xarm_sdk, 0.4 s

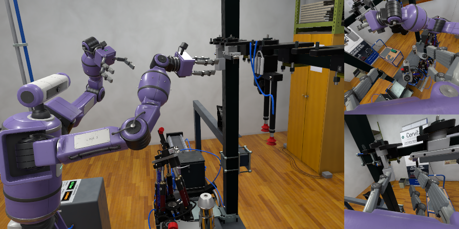R 755 113 1577, 94 33 -8, 27 -87 -41, 60. L 359 219 1553, 64 -54 -54, -72 -68 -17, 128. Camera 448 -1118 1718, 9 95 -29, 99 -12 -6
right.set_servo_cartesian([755.2, 113.3, 1576.8, -101.4, -65.1, -60.4])
right.set_gripper_position(399)
left.set_servo_cartesian([359.4, 219.4, 1553.4, -162.5, -55.4, -61.3])
left.set_gripper_position(850)

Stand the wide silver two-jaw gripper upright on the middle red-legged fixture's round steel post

right.set_servo_cartesian([747.9, 52.6, 1590.6, -89.8, -39.0, -78.4])
left.set_servo_cartesian([358.4, 219.9, 1554.0, -162.3, -55.4, -61.3])
